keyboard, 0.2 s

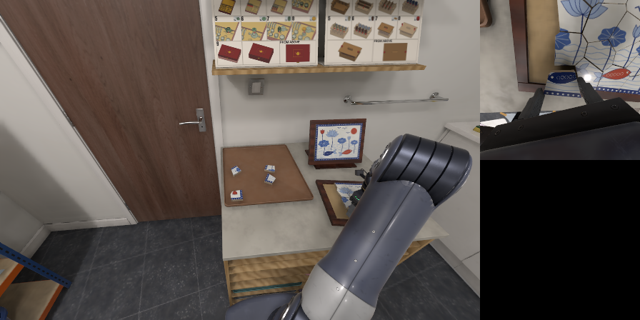R 476 614 424, 1 100 0, 94 -1 35, 68. Base. Camera 1492, 0 63 77, 100 0 0

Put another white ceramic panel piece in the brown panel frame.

> d2 f4 s1 x11
